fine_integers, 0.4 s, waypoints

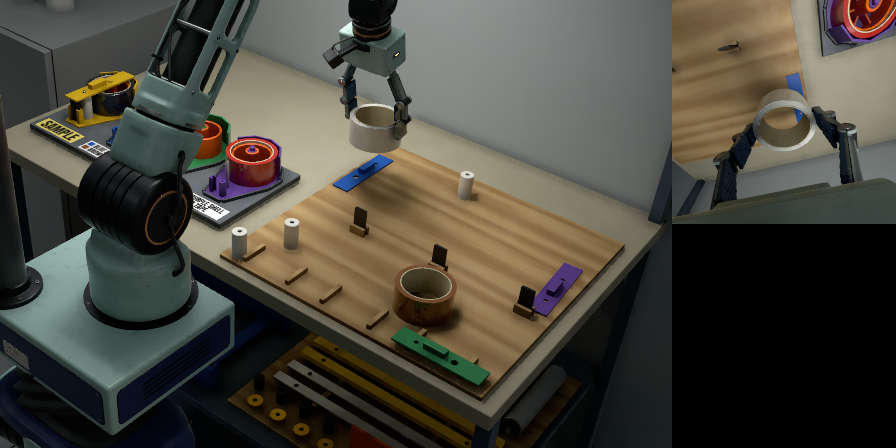R 623 44 156, 21 0 -98, 0 100 0, 94. Base. Camera -630 -768 954, 67 47 -57, 61 -79 7
62281,4438,15631,46,29313,48,9388,0,0,0

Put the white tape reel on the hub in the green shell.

56857,17624,15913,19,29366,50,8421,18,6,-1
